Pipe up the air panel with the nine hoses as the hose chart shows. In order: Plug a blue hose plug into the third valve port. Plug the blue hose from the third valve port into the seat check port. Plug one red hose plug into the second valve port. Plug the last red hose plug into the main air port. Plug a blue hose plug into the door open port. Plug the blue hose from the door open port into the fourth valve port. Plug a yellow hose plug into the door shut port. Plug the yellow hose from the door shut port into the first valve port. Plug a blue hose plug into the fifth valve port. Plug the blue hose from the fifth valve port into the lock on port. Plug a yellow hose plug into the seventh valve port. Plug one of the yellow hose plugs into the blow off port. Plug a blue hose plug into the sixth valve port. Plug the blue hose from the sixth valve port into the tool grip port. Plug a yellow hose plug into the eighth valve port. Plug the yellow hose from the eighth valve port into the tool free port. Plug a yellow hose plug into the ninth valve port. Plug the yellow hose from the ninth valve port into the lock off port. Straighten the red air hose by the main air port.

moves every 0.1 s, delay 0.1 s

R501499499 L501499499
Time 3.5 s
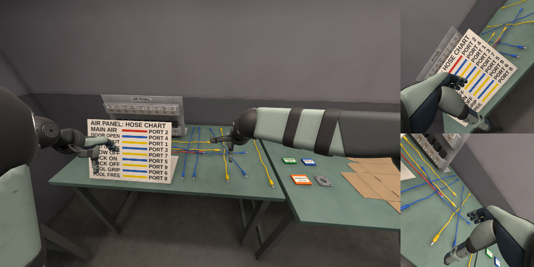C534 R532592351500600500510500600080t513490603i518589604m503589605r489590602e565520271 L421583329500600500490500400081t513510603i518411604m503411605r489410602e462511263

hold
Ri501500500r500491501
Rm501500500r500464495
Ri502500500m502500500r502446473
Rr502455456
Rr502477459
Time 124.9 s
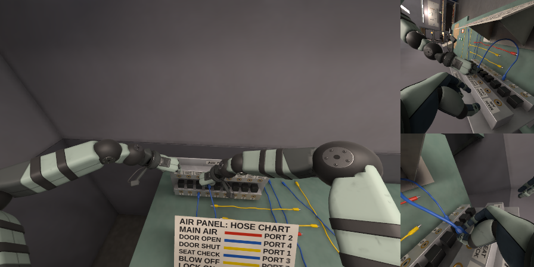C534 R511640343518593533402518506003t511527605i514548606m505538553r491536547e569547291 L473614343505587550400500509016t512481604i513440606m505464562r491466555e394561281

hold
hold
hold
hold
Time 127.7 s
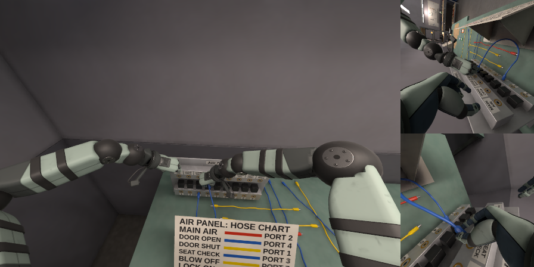C534 R511640343518593533402518506003t514527605i516548606m505538553r491536547e569547291 L473614343505587550400500509016t512481604i513440606m505464562r491466555e394561281

hold
hold
hold
hold
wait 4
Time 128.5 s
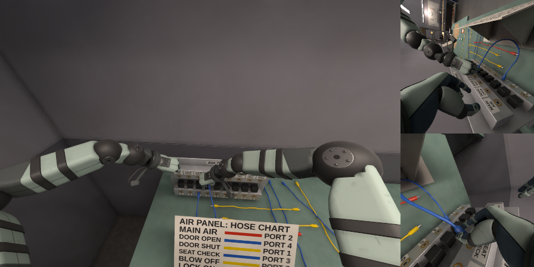C534 R511640343518593533402518506003t514527605i516548606m505538553r491536547e569547291 L473614343505587550400500509016t512481604i513440606m505464562r491466555e394561281

hold
hold
hold
hold
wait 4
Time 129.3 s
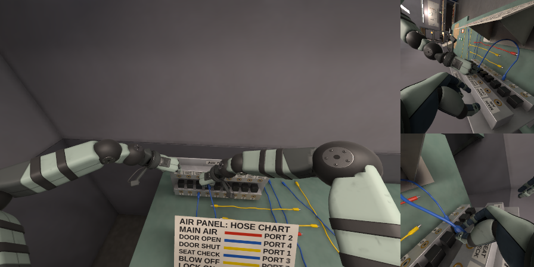C534 R511640343518593533402518506003t514527605i516548606m505538553r491536547e569547291 L473614343505587550400500509016t512481604i513440606m505464562r491466555e394561281

hold
hold
hold
hold
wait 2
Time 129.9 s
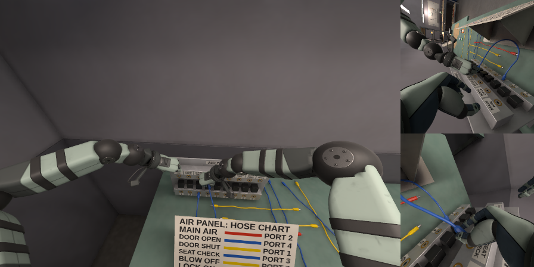C534 R511640343518593533402518506003t514527605i516548606m505538553r491536547e569547291 L473614343505587550400500509016t512481604i513440606m505464562r491466555e394561281

hold
hold
hold
hold
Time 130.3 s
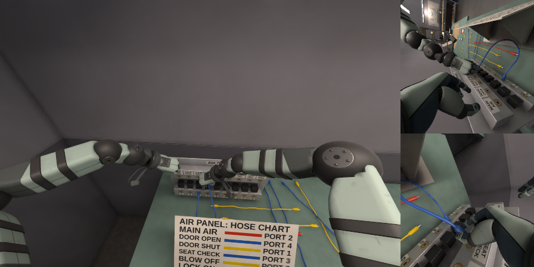C534 R511640343518593533402518506003t515527605i516548606m505538553r491536547e569547291 L473614343505586550400500509016t512481604i513440606m505464562r491466555e394561281

hold
hold
hold
hold
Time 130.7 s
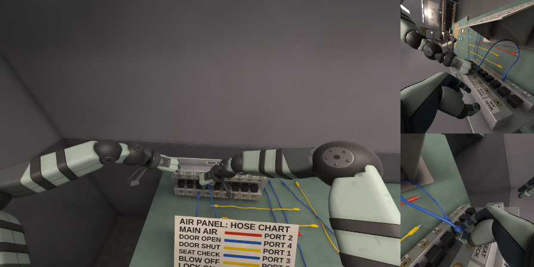C534 R511640343518593533402518506003t515527605i516548606m505538553r491536547e569547291 L473614343505586550400500509016t512481604i513440606m505464562r491466555e394561281

hold
hold
hold
hold
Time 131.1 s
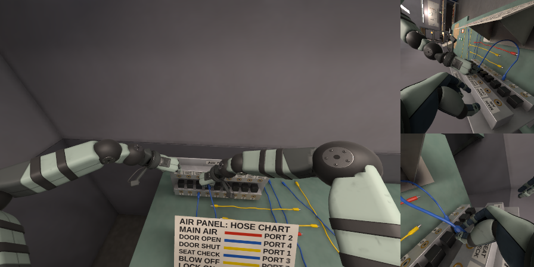C534 R511640343518593533402518506003t515527605i516548606m505538553r491536547e569547291 L473614343505586550400500509016t512481604i513440606m505464562r491466555e394561281

hold
hold
hold
hold
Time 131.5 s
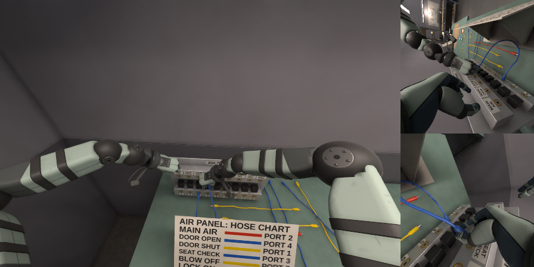C534 R511640343518593533402518506003t515527605i516548606m505538553r491536547e569547291 L473614343505587550400500509016t512481604i513440606m505464562r491466555e394561281

hold
hold
Rt502518493
hold
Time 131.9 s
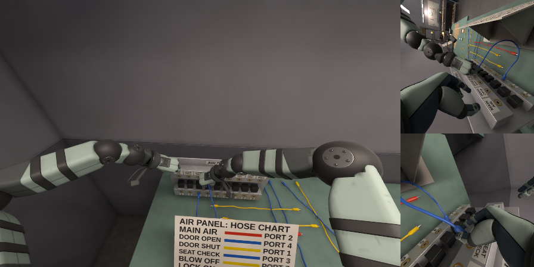C534 R511640343518593533402518506003t515527605i516548606m505538553r491536547e569547291 L473614343505587550400500509016t512481604i513440606m505464562r491466555e394561281

hold
hold
hold
hold
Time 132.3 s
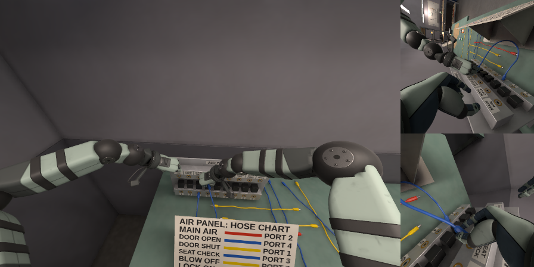C534 R511640343518593533402518506003t514527605i516548606m505538553r491536547e569547291 L473614343505586550400500509016t512481604i513440606m505464562r491466555e394561281

hold
hold
hold
Rt502516495i501484494
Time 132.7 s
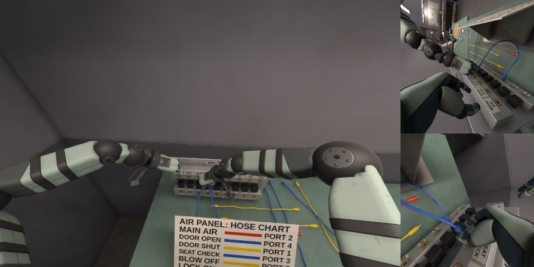C534 R511640343518593533402518506003t514527605i516548606m505538553r491536547e569547291 L473614343505586550400500509016t512481604i513440606m505464562r491466555e394561281

Rt501515495i500485494
Rt501514496i499486495
Rt502513496
Ri501488495
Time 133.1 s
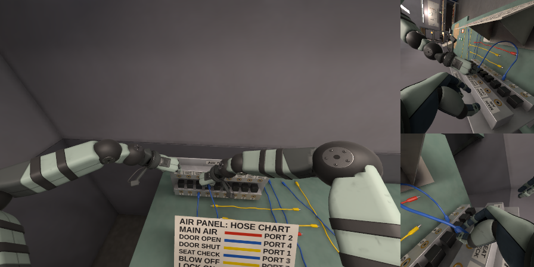C534 R511640343518593533402518506003t513527605i513548606m505538553r491536547e569547291 L473614343505586550400500509016t512481604i513440606m505464562r491466555e394561281

Rt503512497i502488496
hold
Rt502512496
hold
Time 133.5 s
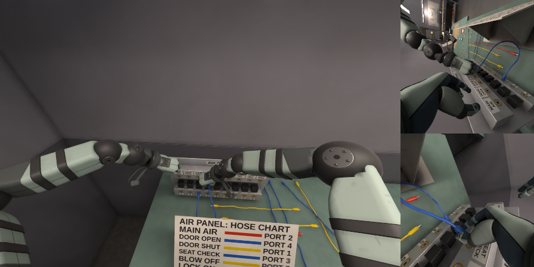C534 R511640343518593533402518506003t514527605i513548606m505538553r491536547e569547291 L473614343505586550400500509016t512481604i513440606m505464562r491466555e394561281

Rt500512497
Rt500511497i502488496
hold
hold
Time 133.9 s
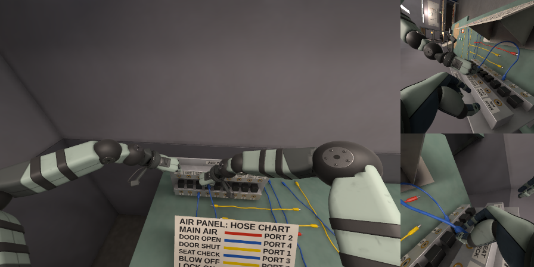C534 R511640343518593533402518506003t514527605i513548606m505538553r491536547e569547291 L473614343505587550400500509016t512481604i513440606m505464562r491466555e394561281

hold
hold
hold
hold
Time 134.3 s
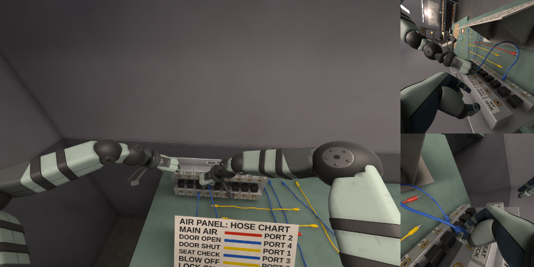C534 R511640343518593533402518506003t513527605i513548606m505538553r491536547e569547291 L473614343505587550400500509016t512481604i513440606m505464562r491466555e394561281

hold
hold
hold
Rt500511497
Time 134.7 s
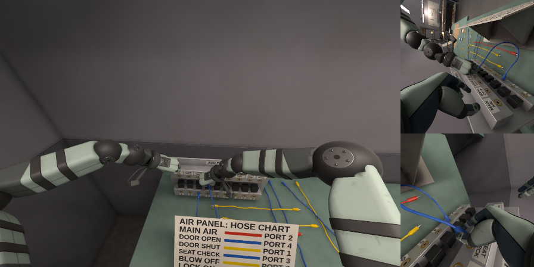C534 R511640343518593533402518506003t513527605i513548606m505538553r491536547e569547291 L473614343505586550400500509016t512481604i513440606m505464562r491466555e394561281

hold
hold
hold
hold
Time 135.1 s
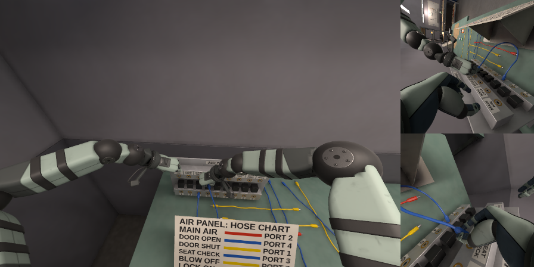C534 R511640343518593533402518506003t512527605i513548606m505538553r491536547e569547291 L473614343505586550400500509016t512481604i513440606m505464562r491466555e394561281

hold
hold
hold
hold
